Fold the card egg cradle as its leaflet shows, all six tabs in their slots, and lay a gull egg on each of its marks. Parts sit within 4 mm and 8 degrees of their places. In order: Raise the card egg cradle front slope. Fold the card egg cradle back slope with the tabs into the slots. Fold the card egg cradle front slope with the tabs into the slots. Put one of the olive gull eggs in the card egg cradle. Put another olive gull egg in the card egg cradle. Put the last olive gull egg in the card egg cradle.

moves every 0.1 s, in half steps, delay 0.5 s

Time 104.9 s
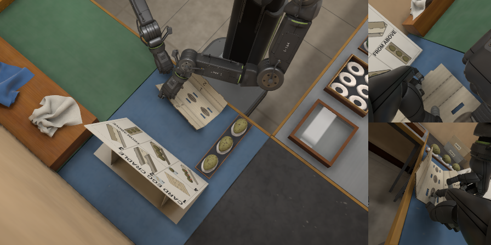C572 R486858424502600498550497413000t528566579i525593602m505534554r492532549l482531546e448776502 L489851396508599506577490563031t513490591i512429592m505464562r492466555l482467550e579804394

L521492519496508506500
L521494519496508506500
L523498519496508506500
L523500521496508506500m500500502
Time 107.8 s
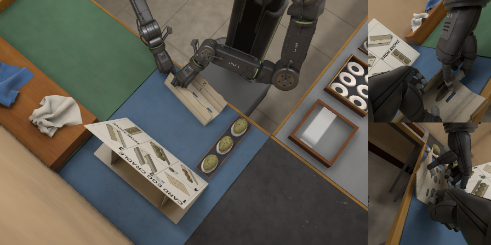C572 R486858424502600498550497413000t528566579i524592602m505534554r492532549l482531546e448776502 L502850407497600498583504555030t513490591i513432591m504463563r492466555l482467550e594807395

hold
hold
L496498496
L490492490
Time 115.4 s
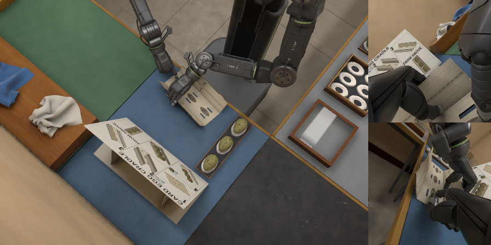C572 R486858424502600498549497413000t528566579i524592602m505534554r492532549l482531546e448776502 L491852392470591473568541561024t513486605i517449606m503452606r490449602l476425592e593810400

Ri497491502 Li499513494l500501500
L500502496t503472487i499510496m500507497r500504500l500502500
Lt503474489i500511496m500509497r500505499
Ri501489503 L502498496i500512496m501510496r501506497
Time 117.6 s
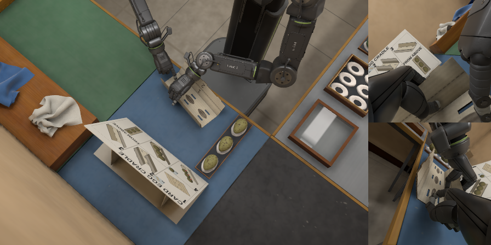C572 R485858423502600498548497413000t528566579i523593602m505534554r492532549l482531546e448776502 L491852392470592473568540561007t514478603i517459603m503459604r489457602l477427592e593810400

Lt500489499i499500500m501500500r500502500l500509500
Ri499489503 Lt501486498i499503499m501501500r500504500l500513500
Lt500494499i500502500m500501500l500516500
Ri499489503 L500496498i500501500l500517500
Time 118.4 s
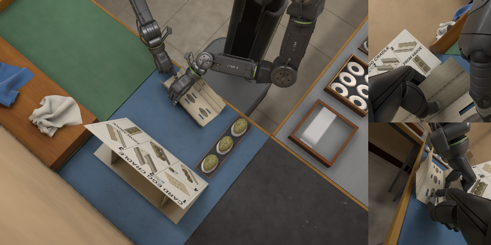C572 R486858423502600498549497413000t528566579i525591602m505534554r492532549l482531546e448776502 L491852392470592473568540561011t513478604i517454604m504456604r489456602l477437592e594810400

Ri498490503 Lt500498500i500498501l500501500
Ri498491503 Lt500499500
L500496500i500499500
Lt500497500i500501500m500502500r500502500
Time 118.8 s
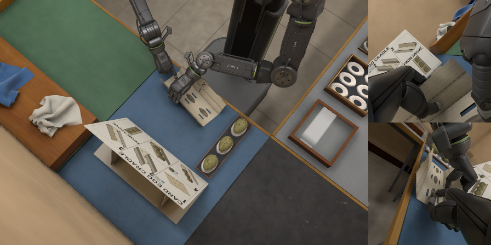C572 R486858423502600498549497413000t528566579i525591602m505534554r492532549l482531546e448776502 L491851392470592473569540561012t513480604i517455604m504456604r489458602l477447592e593809399

hold
Lt500498500
hold
Ri499492503 Lt501490498i500504499m500502499
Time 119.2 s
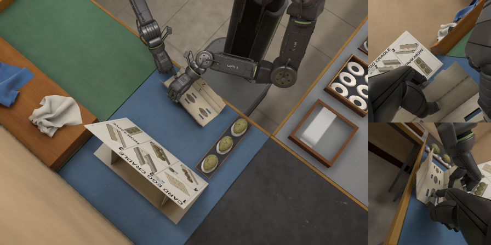C572 R486858423502600498549497413000t528566579i525591602m505534554r492532549l482531546e448776502 L491849392470591473568540561013t512480604i517453605m504455605r489458602l477449592e593809399

Lt502480494i500509497m500505498l501501500
Lt502479493i500509496r501503499
Lt502478493i500508497m500505498r501504498
Ri499493502 Lm500505498r501505498l500502499
Lt502478492i499506498
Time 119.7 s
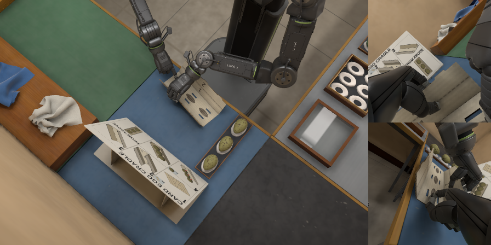C572 R486858424502600498549497413000t528566579i524591602m505534554r492532549l482531546e448776502 L491849392470591473568540561012t512479605i517453605m504457605r489459602l476449592e593809399

Lt503476491i499508497m501506497
Lt503475490i499509497m501507497r501505497
Ri499493502 Lt503474489
Lt503472488i497508496r501506497
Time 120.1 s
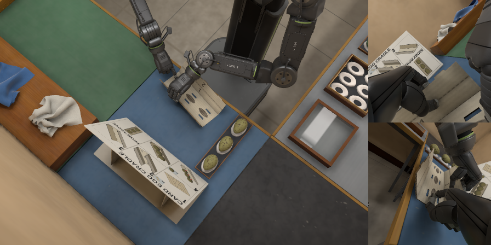C572 R486858424502600498549497413000t528566579i524592603m505534554r492532549l482531546e448776502 L491849392470592473569540561002t513474604i518460603m504460604r489459603l477449592e593809399

Lt503471487m499506496
Lt504470487i496508496m499507496
L500504496t504469486r503506497
L500506496t505469485i497510495r503507497
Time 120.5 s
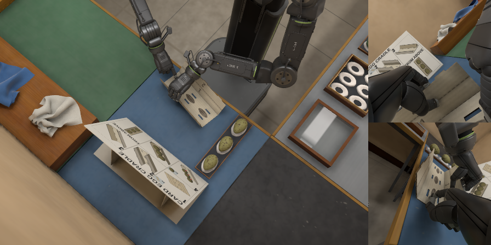C572 R486858424502600498549497413000t528566579i524592602m505534554r492532549l482531546e448776502 L491849392470592473569540561000t513474604i519461603m505461604r489460603l476451591e593809399

L498508496t505468484m501508495
Ri500492502 L496510494t505467484i497511494r501506497
L494512492
L492512490
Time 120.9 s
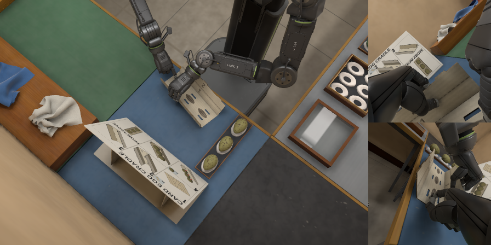C572 R486858424502600498549497413000t528566579i524592602m505534554r492532549l482531546e448776502 L491849392470592474569540561000t512474604i519462603m504462604r488460602l476451591e593809399

L492512490e492498496
L492512490
L492514490498500502500
L491514488m501509494r502507496
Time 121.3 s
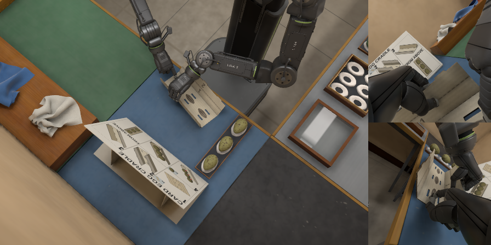C572 R486858424502600498549497413000t528566579i523592602m505534554r492532549l482531546e448776502 L490849392470592473569540561000t512473604i518462603m503462604r490460603l476451591e593809399

L491514488
Ri501492503
L494512490t506465483i498513494m501511494r501506497
hold
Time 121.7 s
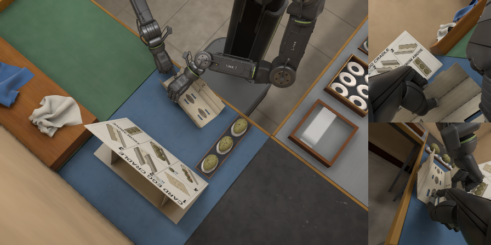C572 R486858424502600498549497413000t528566579i523592602m505534554r492532549l482531546e448776502 L489850391470592474569540560000t512474604i517462603m503462604r489460603l476451591e592809398

Li498514493
Lt506465482i498515492m501511493
hold
hold
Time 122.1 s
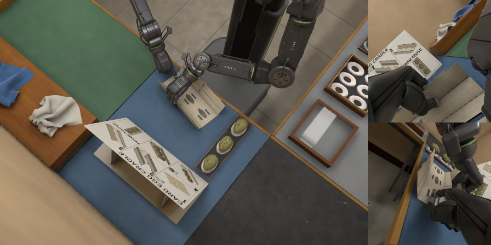C572 R486858424501600498549497413000t528566579i523592602m505534554r492532549l482531546e448776502 L488850390470592474569540560000t512474604i517462604m504462605r490460603l476451591e591809398

hold
Ri502492502 L496510492
L496512492496498504500
L496514492494498506500
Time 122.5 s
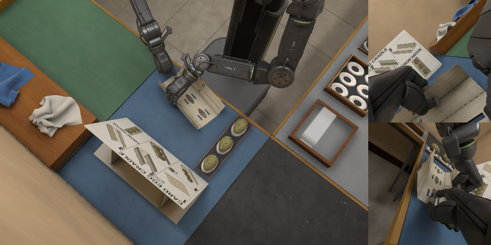C572 R486858424502600498549497413000t528566579i524592602m505534554r492532549l482531546e448776502 L488851390470592474569540560000t512473604i517462604m504462605r490461602l477451591e590809398

L496514492494498508500
L496516492494498508500m501512492
Ri502491503 L496518490494498508500
L496520490494500508500
L495520488494500508500
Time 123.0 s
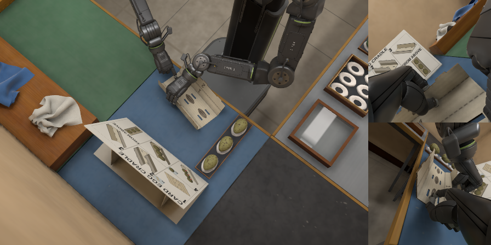C572 R486858424501600498549497413000t528566579i524593602m505534554r492532549l482531546e448776502 L488851390470591473569540560000t512473604i517462604m504462605r490460603l477451591e590809399

L496518490494498506500
Lt506467484m502514490
L498512492
Ri502490503
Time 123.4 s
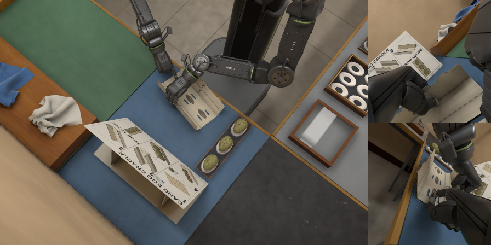C572 R486858424501600498548497413000t528566579i524593602m505534554r492532549l482531546e448776502 L487852390467590471568544559000t512473604i517462604m504462605r490460603l477451591e590809399

hold
Lm502516489r501508495
Ri502489503 Lt504475490i499512494m502512492r500506497
L498506492500498500500t501491498i500504499m501504498r500502499
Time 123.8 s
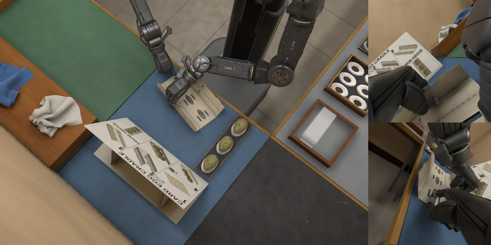C572 R486858424501600498548497413000t528566579i524593602m505534554r492532549l482531546e448776502 L487853389465589470567546558000t512471603i517461604m503461606r490459603l477451591e590810400

L500502492500498498500t500501500i500499500m500499500r500499500l500499500
L502498494500498498500t500501500l500498500
Ri501489503 L504494496502498496500t500502499i500499500m500499499r501499500l500497500
L508490500t499501499i500499499m499498499r501498500l500497500
L510490502502500496500t499504499i500493500m499492500r500494499l500494500
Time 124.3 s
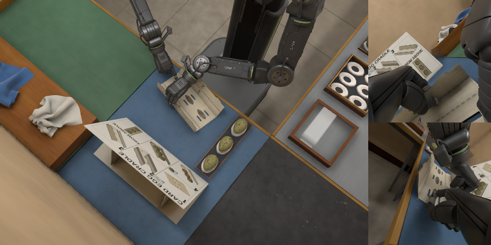C572 R486858423501600498548497413000t528566579i524593602m505534554r492532549l482531546e448776502 L487853389465589470567546558000t512471604i517461604m503461606r489459603l476451591e590810400

L510490502502500496500t499510501i500485500m500482501r501487499l500490501
Ri500489503 L510492504504500496500t499517501i500477499m500481500r500484500l500488501
L508488506t500518501i500480500m501483499r500484499l500483500
L508486506502500498500t500516500i500483500m501486499r499485500l500483498
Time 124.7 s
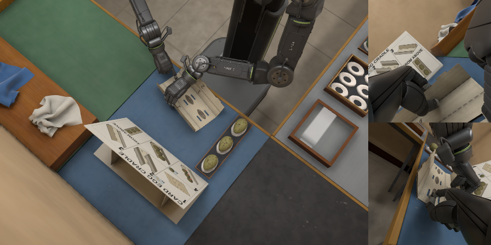C572 R485858423502600498549497413000t528566579i525593602m505534554r492532549l482531546e448776502 L487852389467590471568544559004t513475603i518457605m503458606r490456604l476448591e590809399

L504474506502500496500t500511500i500488500m500486499r499484499l501486497
L498464506t500505500i500493500m500490500l501494498e491492486
Ri499489503 L492454504504500496500t501500500l500499500
L490452504504500496500t500498500l500502501
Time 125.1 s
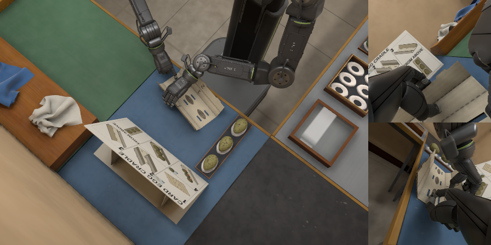C572 R486858423502600498549497413000t528566579i525592602m505534554r492532549l482531546e448776502 L488851389469591472568542560034t512487604i518439605m503441606r490442603l476436592e591809399

L490454500504500494500t500498500
L490458500504500494500
L490462500504500494500
L490464500
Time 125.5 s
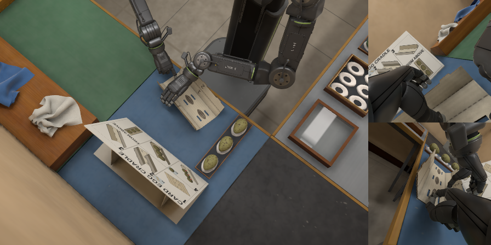C572 R486858423502600498549497413000t528566579i525592602m505534554r492532549l482531546e448776502 L488846390470592474569540561062t512499604i518425605m503425605r489425602l477421590e591808397

L494474500502500496500
L498484500
hold
hold
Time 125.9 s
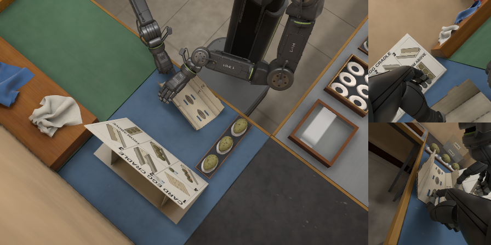C572 R486858423502600498549497413000t528566579i524592602m505534554r492532549l482531546e448776502 L487840390473593476570537562061t512498604i518424605m503424605r489424602l477422591e589807396

hold
hold
L490502494504502496500
L483506487506504492500
